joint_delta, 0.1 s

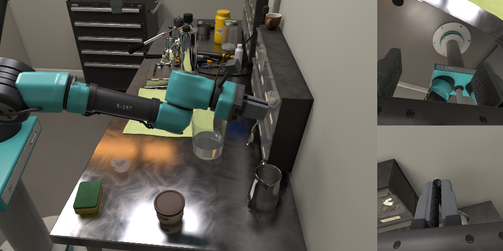R joints 6 46 64 -133 24 -62, 938 -396 303, 91 -36 -18, -37 -93 0, 8. L joints -16 19 77 -19 90 17, 581 275 379, 0 0 -100, 0 -100 0, 94. Camera 689 -921 678, 11 79 -60, 99 -14 0

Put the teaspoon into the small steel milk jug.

R520572387504461476492 L500500500500501500500
